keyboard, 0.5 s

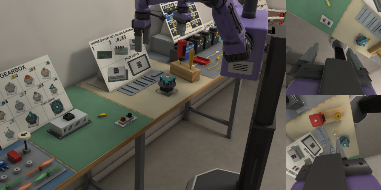R 227 597 1840, 0 100 -1, 63 0 -78, 20. L 7 521 1424, 0 100 0, 32 0 95, 94. Base. Camera 895, 1 48 88, 100 -2 0

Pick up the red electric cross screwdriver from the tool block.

R> d6 f3 w20 z40
